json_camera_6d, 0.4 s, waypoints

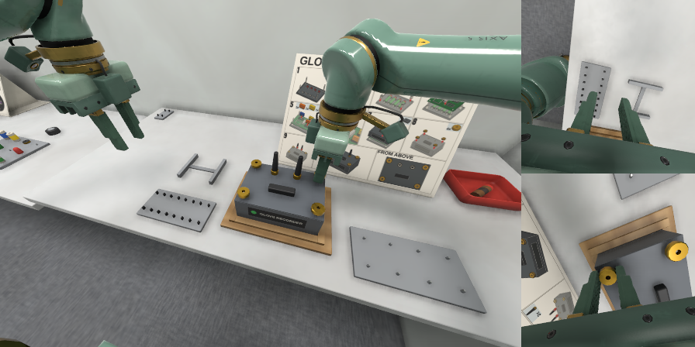R 132 -2 384, 1 71 70, -41 64 -65, 23. L -261 -70 343, 0 71 70, 27 -68 69, 32. Base. Camera 1183, 0 -71 -70
{"right": {"position": [0.132, -0.002, 0.384], "rotation": [0.911, 0.286, -0.299, -0.413, 0.641, -0.647], "gripper": 0.023}, "left": {"position": [-0.261, -0.070, 0.343], "rotation": [-0.964, -0.186, 0.190, 0.266, -0.677, 0.686], "gripper": 0.032}, "base": [0.000, 0.000, 0.000]}

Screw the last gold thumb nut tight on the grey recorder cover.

{"right": {"position": [0.132, -0.002, 0.383], "rotation": [0.812, 0.405, -0.420, -0.583, 0.572, -0.577], "gripper": 0.020}, "left": {"position": [-0.261, -0.070, 0.343], "rotation": [-0.964, -0.186, 0.190, 0.266, -0.677, 0.686], "gripper": 0.032}, "base": [0.000, 0.000, 0.000]}
